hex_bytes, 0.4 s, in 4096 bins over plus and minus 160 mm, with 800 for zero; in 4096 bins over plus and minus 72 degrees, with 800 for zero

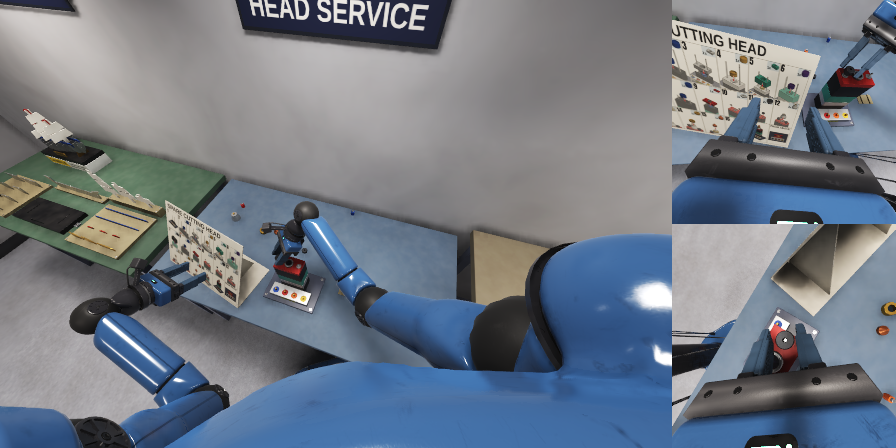R -204 704 376, -52 83 -21, -37 0 93, 33. L -442 644 292, 39 58 72, 88 0 -48, 64. Base. Camera 1704, 0 80 60, 100 0 0

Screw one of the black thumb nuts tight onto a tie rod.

7ED7FB81880B4A37D1A5680080080080080080051F800800800
